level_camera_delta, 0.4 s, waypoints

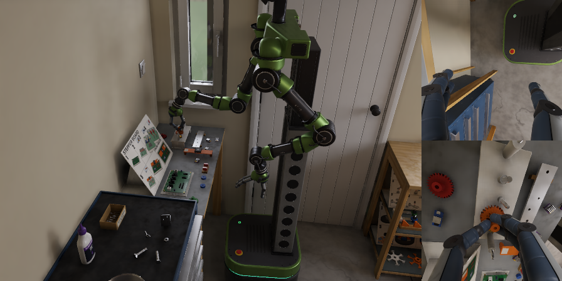R -201 1181 2095, 11 99 -7, 99 -11 12, 0, tips 0 -9 145, 12 6 146, -12 11 146. L 217 1270 1577, -37 92 14, 91 39 -16, 126, tips 0 75 145, 12 -74 147, -12 -74 147. Base. Camera 2083, 0 52 85, 100 0 0

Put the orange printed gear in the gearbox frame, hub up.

R500511499500500500499t500508496i500499500m500490496 L500500500 B500500500
